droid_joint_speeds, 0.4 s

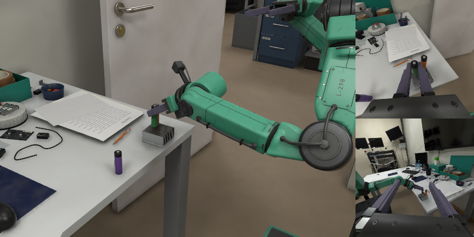R joints -16 16 20 134 -80 76 -43, 344 -76 346, 38 92 -7, 90 -38 -21, 80. L joints -14 31 6 110 -137 42 -14, 509 215 98, 79 -21 -57, -25 -97 0, 17. Torso joints 741. Camera 0 953 550, 45 -76 -47, -85 -52 4

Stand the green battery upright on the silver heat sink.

[0.00, 0.00, 0.00, 0.00, 0.00, 0.00, 0.00, 0.00, -0.02, -0.07, -0.09, -0.05, -0.09, -0.10, -0.02, 0.99, 0.000]
